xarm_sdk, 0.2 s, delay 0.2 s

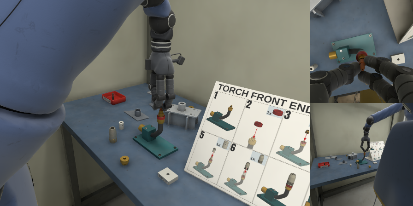R 580 55 180, -1 0 -100, -19 -98 1, 0, tips 0 -11 176, 15 14 178, -15 4 175. Camera 177 -515 495, 51 76 -41, 83 -55 2
arm.set_servo_cartesian([580.2, 55.2, 179.5, 179.7, 0.4, -10.7])
arm.set_gripper_position(0)
arm.move_thumb(0.0, -11.3, 176.2)
arm.move_index(15.2, 13.9, 178.5)
arm.move_middle(-15.2, 4.1, 175.4)

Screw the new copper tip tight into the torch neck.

arm.set_servo_cartesian([585.0, 58.7, 179.2, 179.8, -0.3, -57.0])
arm.set_gripper_position(3)
arm.move_thumb(0.0, -3.8, 172.9)
arm.move_index(15.2, 6.0, 175.3)
arm.move_middle(-15.2, 4.0, 175.2)
